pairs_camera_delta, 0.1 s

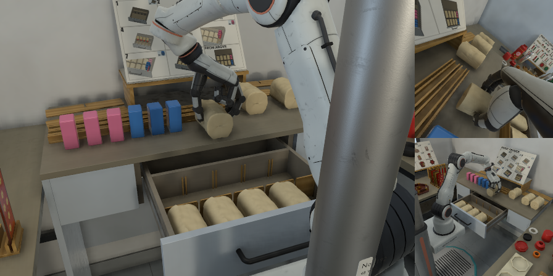R 22 -71 1031, -2 90 44, 94 -13 31, 62, tips 21 25 176, 34 108 177, 9 108 178, -14 59 83, -31 58 75. Base. Camera 583, -1 -90 -44

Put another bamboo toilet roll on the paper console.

position x=+0 y=+0 z=+0 grip=+9 thumb thumb_x=+0 thumb_y=-6 thumb_z=+0 index index_x=+0 index_y=+6 index_z=+0 middle middle_x=+0 middle_y=+7 middle_z=+0 ring ring_x=+0 ring_y=-1 ring_z=+5 little little_x=+1 little_y=-2 little_z=+4 | base forward=+0 left=+0 turn_left=+0.0
